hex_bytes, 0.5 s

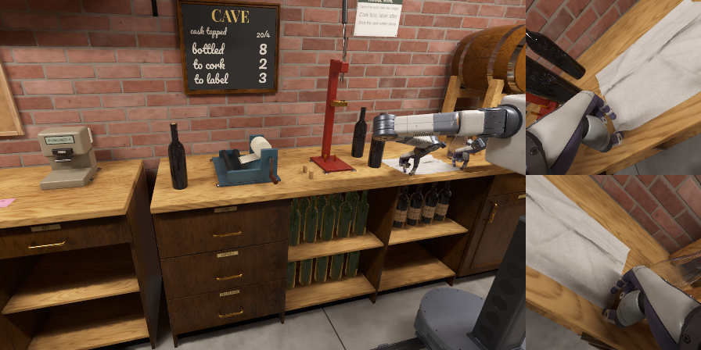R 1098 565 1481, 0 100 0, -26 0 96, 19, tips 15 23 125, 15 70 126, 7 43 74, -9 40 66, -22 39 59. L 776 565 1392, 0 100 1, 27 1 -96, 14, tips 15 -26 124, 15 -68 125, 7 -44 74, -10 -40 66, -22 -39 60. Base. Camera 1480, 0 39 92, 100 -1 0

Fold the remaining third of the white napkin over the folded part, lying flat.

800800800800800800F6F7FD84E7F880A7A67F9800800800800800800800800800800800800800800800F3C8027C480381084480A800800800800800800800800800800800800
